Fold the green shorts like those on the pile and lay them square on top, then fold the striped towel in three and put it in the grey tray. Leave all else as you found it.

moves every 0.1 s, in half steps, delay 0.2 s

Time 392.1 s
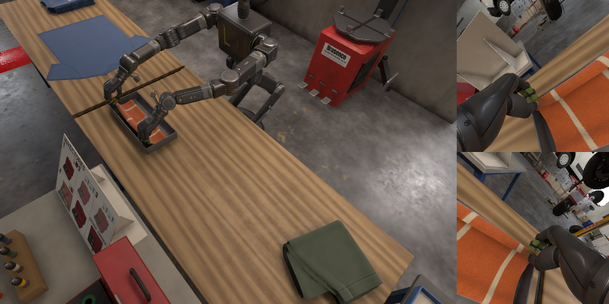C554 R361752513483598494429483432001t516542622i521558625m504557624r487553622l472555609e429709600 L413751453486598488578518560000t516458623i521441625m504444625r487448622l473446610e512702501

R509500505 L509500508
R511504509502498501500 L511502509498500499500
R512504513 L511504512497502497500
R514504514503498503500 L514504514497502495500
R517504514506498502500 L517504517497502495500
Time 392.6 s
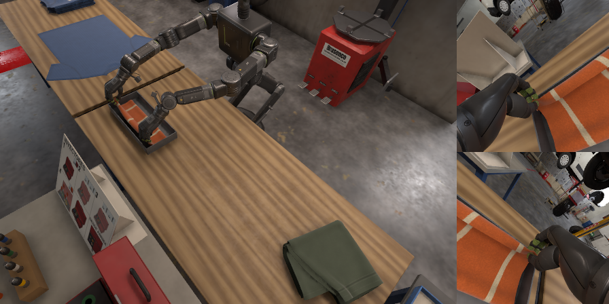C554 R362753514482598494429483431001t516542622i521558625m504557624r487553622l472555609e427711603 L414752454487598488578518560000t516458623i521441625m504444625r487448622l473446610e515702499

R520504517506496502500 L519504521496504492500
R523506519507496501500e486506522 L522506524496504492500e515490489
R523508522509496502500 L523506525495504490500
R523506522509496502500 L525506524495504490500
R524506521509496502500 L520506522496506489500
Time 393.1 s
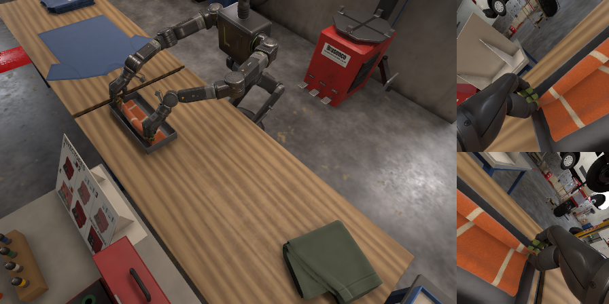C554 R367755518480598500432486428001t516542622i521558625m504557624r487553622l472555609e424714610 L419754459493598484581515557000t516458623i521441625m504444625r487448622l473446610e520700495

R522506521510496501500 L520506520496506489500
R521506518512494502500 L517504520496506489500
R521508518512494502500 L519504518495506488500
R520506517512494502500 L516504519495506488500
R518506516512494502500 L515504516495506488500
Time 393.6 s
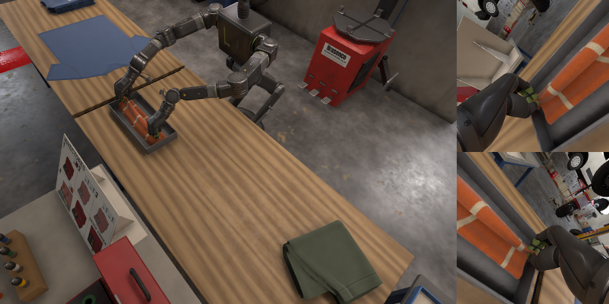C554 R372757523478597508435491424001t516542622i521558625m504557624r487553622l472555609e422715615 L424756464502598480585509552000t516458623i521441625m504445625r487448622l473446610e522699494

R515506513512494502500 L511506515496506489500
R512506510512494502500 L507506514496506489500
R510506506512494502500 L505508512496504489500
R509506505510494501500 L505506510496504489500
R507508504510494501500 L504508508496506489500
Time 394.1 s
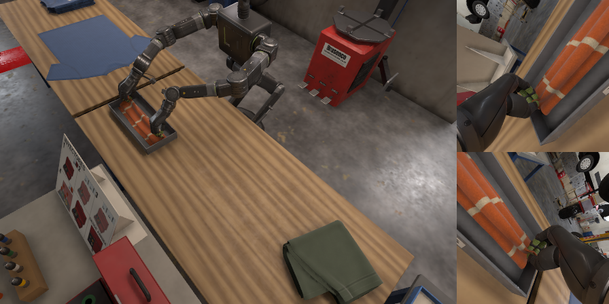C554 R376759526476596516439498420001t516542622i521558625m504557624r487553622l472555609e421716615 L427758467511596476588502548000t516458623i521441625m504445625r487448622l473446610e521699494

R504506501507496501500 L502508507496506492500
R501506498507498501500 L500508503498502493500
R498506499 L497506500
R497504497503498500500 L493506499500502497500
R495504496503498500500 L493506496500502497500
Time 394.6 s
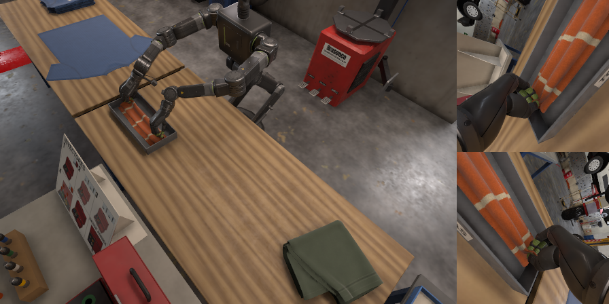C554 R376762526475594522442504419001t516542622i521558625m504557624r487553622l472555609e423715612 L427761467517595473589497545000t516458623i521442625m504445625r487448622l473446610e518700496

R498500496
hold
hold
hold
hold
hold
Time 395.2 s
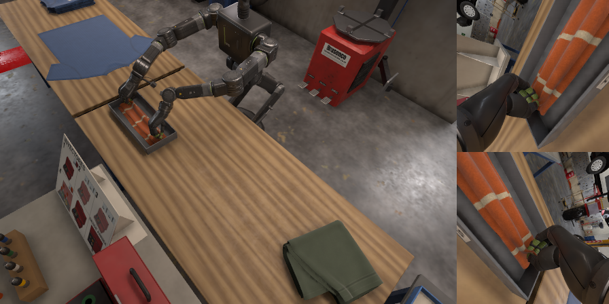C554 R375763525475594523442505418001t516542622i521558625m504557624r487553622l472555609e424715611 L426762467518595473590496544000t516458623i521442625m504445625r487448622l473446610e517701497

R500498500 L500498500
hold
hold
R502498501 L502498501
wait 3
Ri499493498r500501500 Lt500491497m501502499
Rt500502499i499497499m500501500r500504500l500503500 Lt500498499i500504499m501499500r500496500l499497500
Rt499494501i500502500m500504501r500508500l500507500 Lt499506501i500499500m500495500r500492500l500495500
Rt499490502i500504500m500505501r500508500 Lt499510501i500497500m500493500r500492500l499490500
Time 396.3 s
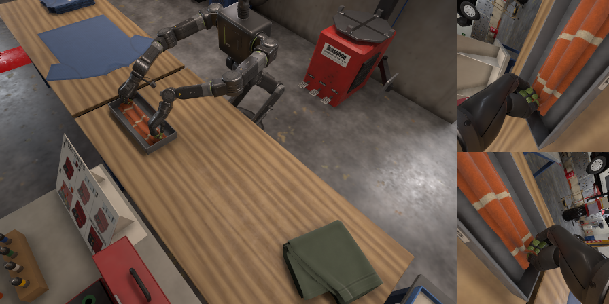C554 R375763525475594523442505418001t516541623i521558625m504557624r487554622l472556609e424715610 L425762466518595473590496544000t516458623i521441625m504444625r487448622l473446609e516701498

Rt499490502i500504500m500505501r500507500l500507500 Lt499511501i500496500r500493500
Lt499507501r500496500l500494500
R502496501t500498500m500501500 L502496501
hold
Rt500497500i500504500m500503500r500504500l501504500 Lt500504500i500496500m500496500r500495500l500496500
